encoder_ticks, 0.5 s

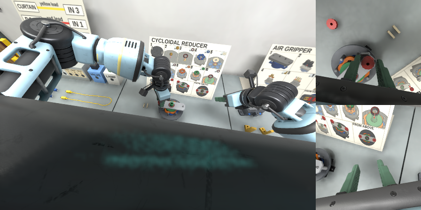R joints 38 56 -38 126 -131 71 26, 441 -236 995, 53 28 -80, 46 -89 0, 40. L joints 99 19 -110 100 -92 70 -160, 403 54 948, 1 0 -100, 87 49 0, 35. Torso joints 518. Base. Camera 78 11 1429, 53 9 -84, 17 -99 0
2478,2682,1610,3483,555,2857,2341,40,3174,2266,793,3187,1001,2846,231,35,518,0,0,2048

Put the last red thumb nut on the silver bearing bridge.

2581,2564,1525,3522,606,3044,2331,48,3203,2275,810,3190,1045,2894,346,35,518,0,0,2048
